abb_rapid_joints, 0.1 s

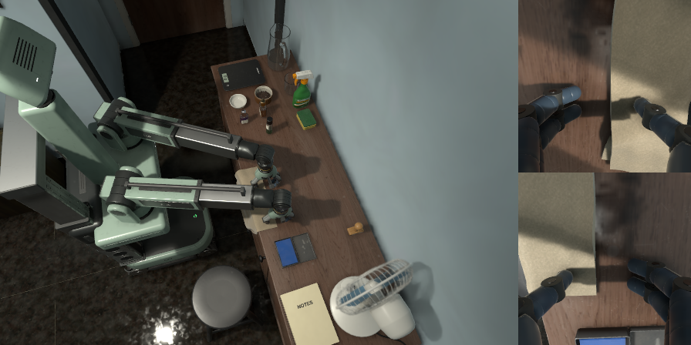R joints 22 96 163 3 -97 -21, 589 -371 818, 0 5 -100, 100 0 0, 60, tips 0 -44 147, 12 33 146, -12 33 146. L joints -34 95 228 2 -93 35, 586 -208 819, 2 -5 -100, -100 0 -2, 58, tips 0 41 146, 12 -33 146, -12 -33 146. Torso joints 492. Camera 397 -776 2134, 12 43 -89, 96 -27 0
T_ROB_R: MoveAbsJ [21.5,95.9,163.3,2.6,-96.9,-21.5], vmax, fine, tool0;
T_ROB_R: g_MoveTo 59.8;
T_ROB_R: Set_thumb [0.0,-44.2,146.5];
T_ROB_R: Set_index [11.5,32.8,146.4];
T_ROB_R: Set_middle [-11.5,32.5,146.1];
T_ROB_L: MoveAbsJ [-34.4,95.4,228.1,1.9,-92.6,34.7], vmax, fine, tool0;
T_ROB_L: g_MoveTo 57.7;
T_ROB_L: Set_thumb [0.0,41.4,146.3];
T_ROB_L: Set_index [11.5,-33.4,146.5];
T_ROB_L: Set_middle [-11.5,-33.4,146.3];
Set_torso [491.6];

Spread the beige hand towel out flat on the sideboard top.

T_ROB_R: MoveAbsJ [20.9,95.4,181.2,3.3,-95.4,-20.9], vmax, fine, tool0;
T_ROB_R: g_MoveTo 44.1;
T_ROB_R: Set_thumb [0.0,-36.2,146.5];
T_ROB_R: Set_index [11.5,32.7,146.5];
T_ROB_R: Set_middle [-11.5,32.9,146.2];
T_ROB_L: MoveAbsJ [-33.7,95.1,241.7,0.6,-90.8,33.8], vmax, fine, tool0;
T_ROB_L: g_MoveTo 42.7;
T_ROB_L: Set_thumb [0.0,34.4,146.3];
T_ROB_L: Set_middle [-11.5,-33.6,146.5];
